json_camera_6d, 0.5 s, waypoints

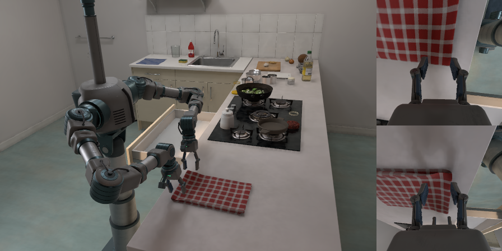R -48 282 1368, 21 81 54, -93 -1 37, 51. L 14 203 1531, 7 98 19, -94 0 35, 51. Base. Camera 1792, -4 -91 -42
{"right": {"position": [-0.048, 0.282, 1.368], "rotation": [-0.307, 0.583, -0.752, -0.928, -0.009, 0.372], "gripper": 0.051}, "left": {"position": [0.014, 0.203, 1.531], "rotation": [-0.344, 0.201, -0.917, -0.936, 0.001, 0.352], "gripper": 0.051}, "base": [0.000, 0.000, 0.000]}

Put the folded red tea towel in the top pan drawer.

{"right": {"position": [-0.053, 0.316, 1.387], "rotation": [-0.323, 0.583, -0.746, -0.937, -0.084, 0.340], "gripper": 0.051}, "left": {"position": [0.008, 0.240, 1.546], "rotation": [-0.329, 0.201, -0.923, -0.944, -0.071, 0.321], "gripper": 0.051}, "base": [0.000, 0.000, 0.000]}
